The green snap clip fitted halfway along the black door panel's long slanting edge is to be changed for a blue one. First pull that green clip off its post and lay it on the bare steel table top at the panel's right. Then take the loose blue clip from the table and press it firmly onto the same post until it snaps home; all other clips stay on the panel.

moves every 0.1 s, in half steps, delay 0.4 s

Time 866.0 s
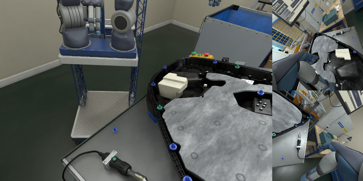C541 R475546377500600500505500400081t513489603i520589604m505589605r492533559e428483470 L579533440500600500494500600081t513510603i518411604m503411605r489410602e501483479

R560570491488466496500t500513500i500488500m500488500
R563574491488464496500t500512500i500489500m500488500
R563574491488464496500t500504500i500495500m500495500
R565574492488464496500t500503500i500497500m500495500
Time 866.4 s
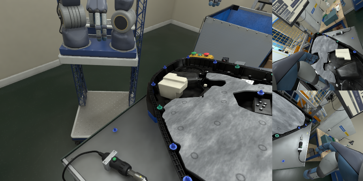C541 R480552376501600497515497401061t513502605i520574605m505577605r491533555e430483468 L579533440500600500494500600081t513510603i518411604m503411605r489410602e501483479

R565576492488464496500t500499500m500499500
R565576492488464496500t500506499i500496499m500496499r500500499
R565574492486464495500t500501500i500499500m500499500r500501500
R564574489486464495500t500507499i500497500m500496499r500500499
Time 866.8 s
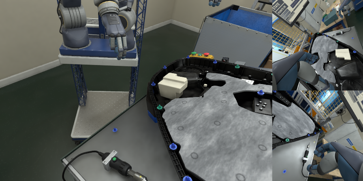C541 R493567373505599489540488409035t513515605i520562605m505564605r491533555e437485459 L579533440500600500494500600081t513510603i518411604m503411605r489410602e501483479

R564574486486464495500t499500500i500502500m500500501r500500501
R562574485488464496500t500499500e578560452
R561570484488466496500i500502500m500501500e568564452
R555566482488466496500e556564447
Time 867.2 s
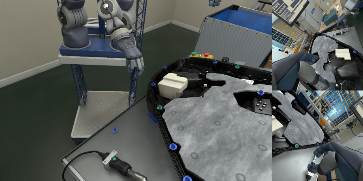C541 R508584371512598483562479424029t513518604i520559605m505561605r491534555e454491451 L579533440500600500494500600081t513510603i518411604m503411605r489410602e501483479

R543554480488468496500
R532538485490472497500
R517522491494482498500
hold
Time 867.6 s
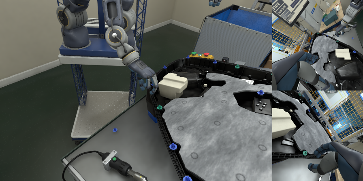C541 R522600367519596479579472445029t513518604i520560605m505561606r491534556e470504441 L579533440500600500494500600081t513510603i518411604m503411605r489410602e501483479

hold
hold
hold
hold
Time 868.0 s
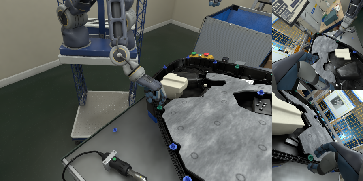C541 R529610363526594477587467464030t513518604i520560605m505560605r491534556e476513432 L579533440500600500494500600081t513510603i518411604m503411605r489410602e501483479

R499494502
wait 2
R500500503t500501500i500499500m500499500
R512508497t500503500
R523518493t501509498i500496499m500496499r500500498
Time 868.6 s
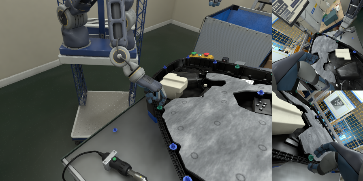C541 R529609363526594477587467464030t513518604i520560605m505560605r491534556e476513432 L579533440500600500494500600081t513510603i518411604m503411605r489410602e501483479

R519520492t500503500i500499500m500499500r500500499
R511514496t501509498i500495499m500495499r500500498
R503508500t500500501i500500501m500499500r500500501
R499502502498500499500t500507498i499496499m500496499r500500499
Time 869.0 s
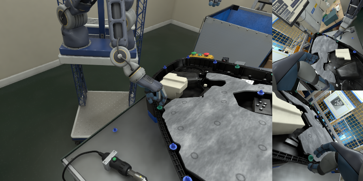C541 R531610363526594477587467464028t513519604i520560605m505560605r491534556e476514431 L579533440500600500494500600081t513510603i518411604m503411605r489410602e501483479

R499498502t499495501i500501501m500501501r500500501
Rt499501501i500496500m500497501r500500501
Rm500497501
Ri500495500m500496500
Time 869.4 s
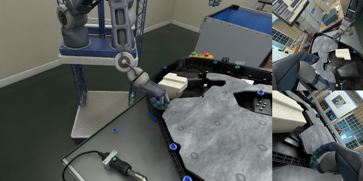C541 R534614361526594477587467464017t514526603i520556605m505556604r491534554e479518430 L579533440500600500494500600081t513510603i518411604m503411605r489410602e501483479

Rt500499500i500496500m500495500
Ri500497500m501500500
Rt501508498i500498499m500497499r500500499
Rm500497498r500500498
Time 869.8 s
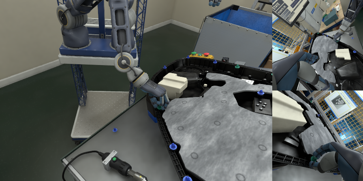C541 R534614361526594476587466464015t513526604i520553605m505554605r491534555e479518430 L579533440500600500494500600081t513510603i518411604m503411605r489410602e501483479

Ri499498499
Rr500500498
Rt500506499m500497499r500501498
Rt500506498i500498499m500496498
Rt500506498i500497499r500501498
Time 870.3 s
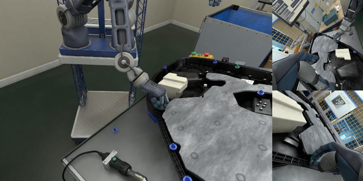C541 R534613361526593476587466464010t513529604i520551605m505552605r491534554e479518430 L579533440500600500494500600081t513510603i518411604m503411605r489410602e501483479

R499498502t500507498m499495498
Rt500508497i500497499m499494498r500500498
Rt501509497
Rt501510496i499496499m500493497r500501498
Rt501509496m500494497r500501498
hold
Rr500500498
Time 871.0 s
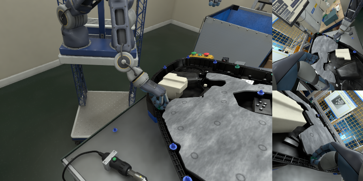C541 R533613361526594476587466464006t513532603i520549604m505552605r491535550e479518430 L579533440500600500494500600081t513510603i518411604m503411605r489410602e501483479

R498496503
hold
Rt501510496m500493497
Rt501512496i499495498m500492497r500501500
Rt501514495i499494498m500491496
Rt501515494
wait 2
R499494504
R498492503
hold
R496490505
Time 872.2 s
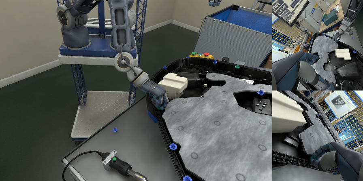C541 R533613361526594476587466464006t513532603i520549605m505552605r491537547e479518430 L579533440500600500494500600081t513510603i518411604m503411605r489410602e501483479

hold
R498488503
R498486503
R498484503
R498484503
Rt501509497i499496499m499494497
hold
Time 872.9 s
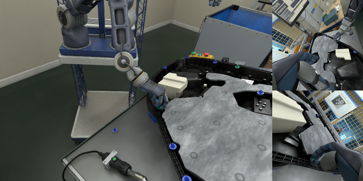C541 R533613361526594476587467464006t513532603i520549605m505552605r491537547e478517430 L579533440500600500494500600081t513510603i518411604m503411605r489410602e501483479

Ri499496498
hold
hold
hold
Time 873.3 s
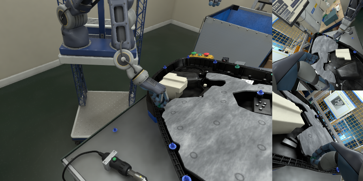C541 R533611362526593476587466464005t513533603i519549605m505552605r491537547e478516431 L579533440500600500494500600081t513510603i518411604m503411605r489410602e501483479

R484488505t500506497i500497499m500495498
R464478505500498500500t500505498i500498499m500496498
R436484498t500504499e474480498
R414502494500498500500t500503499i500499500m500497499
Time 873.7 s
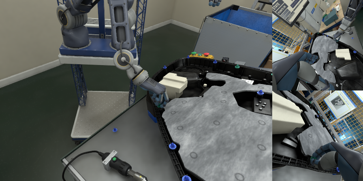C541 R533611362526593476587466464005t514532603i519550604m505551605r491537547e478516430 L579533440500600500494500600081t513510603i518411604m503411605r489410602e501483479

R403522488t500502499
R404538486500498500500r500499500
R418562482m500498499r500499501
R436578478499498502500t500501500e503560444
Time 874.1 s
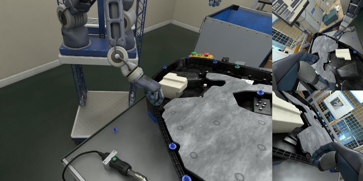C541 R526609362526594476587466465006t514532603i519549604m505551605r491537547e474513431 L579533440500600500494500600081t513510603i518411604m503411605r489410602e501483479

R458592475e514576443
R474598475500498500500r500500501e514586443
R487598477500498500500i500501500
R493592479t499500500m500499499r500500501
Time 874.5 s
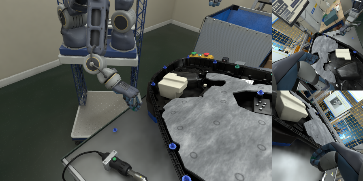C541 R507617358527593477588466466006t514532603i519549605m505551605r491536547e469516422 L579533440500600500494500600081t513510603i518411604m503411605r489410602e501483479

R499570484497498500500r500499502
R503548490
R505526496
R503514500500498500500
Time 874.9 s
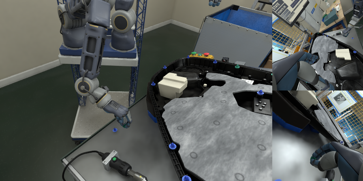C541 R500638353526594477588467467006t514531603i519549604m505551605r491536548e472533410 L579533440500600500494500600081t513510603i518411604m503411605r489410602e501483479

R500504500
hold
R499496502t500498500i500502500m500501500r500500502
R499494502t500494501i501505501m500504501r500499504
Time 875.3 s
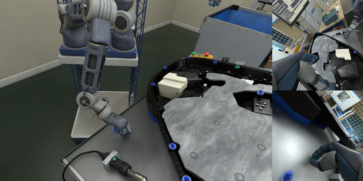C541 R501650350526594476589467468007t513531604i519550604m505551605r491535550e472544405 L579533440500600500494500600081t513510603i518411604m503411605r489410602e501483479

R498494503t499491501i501507501m501505501r500499504
R498494503r500499503
Ri500503500r500500502
Rt500498500m500501500
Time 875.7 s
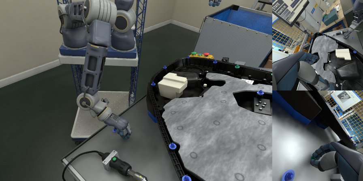C541 R501651350527594477589467469008t513530604i519550604m505552605r491535551e472545405 L579533440500600500494500600081t513510603i518411604m503411605r489410602e501483479

hold
hold
R495484506
R486472515502500501500
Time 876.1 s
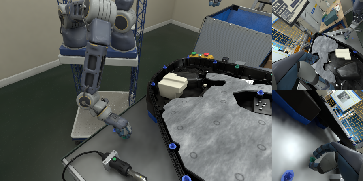C541 R501650350527594477589467469022t512522604i520557605m506556606r492534555e472544405 L579533440500600500494500600081t513510603i518411604m503411605r489410602e501483479

R468474528e499472512
R451488543500500503500
R444508553500500503500
R445522551502500501500
R457528540503500502500
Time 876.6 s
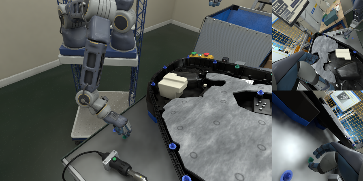C541 R499647351526594477589467469023t512522604i520557605m506557606r491534556e471541406 L579533440500600500494500600081t513510603i518411604m503411605r489410602e501483479

R472526526
R487514513
R495504506
hold
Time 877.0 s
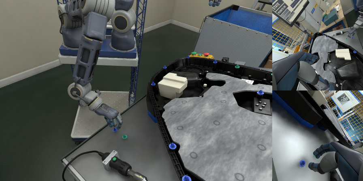C541 R488648361525594478590469469023t512522604i520557605m506557606r491534556e470539406 L579533440500600500494500600081t513510603i518411604m503411605r489410602e501483479

hold
R513506493t500501500i500499500m500499499
R527516485t501505499i500498500m500497499r500500499
R523518487t500503500i500497500m500498500r501500500
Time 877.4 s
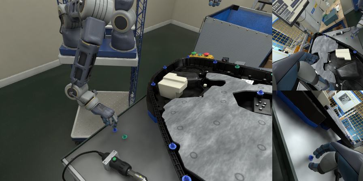C541 R485652364524595478590470468023t512522604i520557605m506557606r491534556e469541405 L579533440500600500494500600081t513510603i518411604m503411605r489410602e501483479

R512514494t500504500i500499500m500498500r500500499
R504508498t500498500m500501500r500500501
Rt500499500i500499500m499500500
Ri500499500m500500501
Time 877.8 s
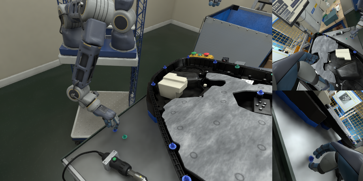C541 R488654363524595479590470468021t513523604i520556605m506556605r491534555e470543405 L579533440500600500494500600081t513510603i518411604m503411605r489410602e501483479

Rt500504500i500495500m500496500
Rm500495500
Rt500504500i500495500m500494500
Rt500504500i500495500m500495500
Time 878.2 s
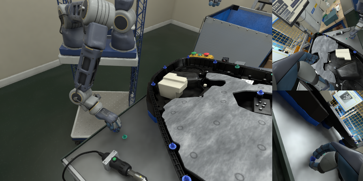C541 R489656361524595479590470468018t513524604i520555605m505555605r492534556e471545404 L579533440500600500494500600081t513510603i518411604m503411605r489410602e501483479

Ri500495500m500495500
Ri500495500
Rt500499500i500494500m500499499
Rt500504499i499499499m500497498r500500499
